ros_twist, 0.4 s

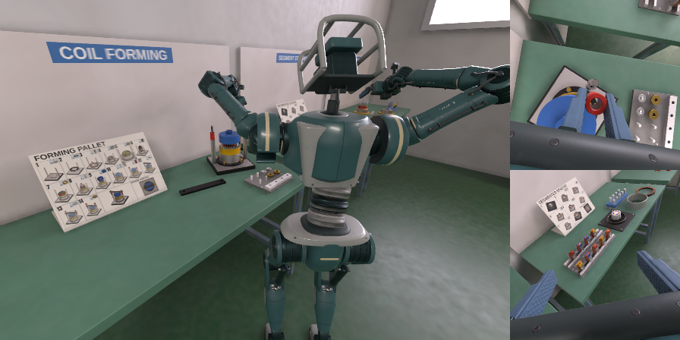R 402 -320 445, 89 0 -46, 1 -100 0, 110. L 595 315 296, 30 -31 -90, -72 -69 0, 24. Base. Camera -742 276 599, 90 -3 -43, -2 -100 2

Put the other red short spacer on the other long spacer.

right_twist: {linear: {x: 0.000, y: 0.000, z: 0.000}, angular: {x: 0.00, y: 0.00, z: 0.00}}
right_gripper: {position: 0.110}
left_twist: {linear: {x: 0.042, y: -0.044, z: -0.034}, angular: {x: 0.00, y: 0.01, z: 0.00}}
left_gripper: {position: 0.000}
cmd_vel: {linear: {x: 0.000, y: 0.000}, angular: {z: 0.000}}
